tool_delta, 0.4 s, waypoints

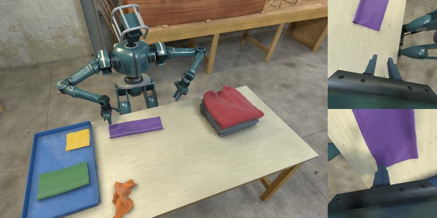R -394 1089 967, 1 100 -5, 15 -5 -99, 0. L 93 1004 1146, -45 88 -15, -30 0 95, 30. Base. Camera 1938, 0 70 71, 100 0 0

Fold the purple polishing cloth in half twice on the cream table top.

R501508506504500494530 B500500500
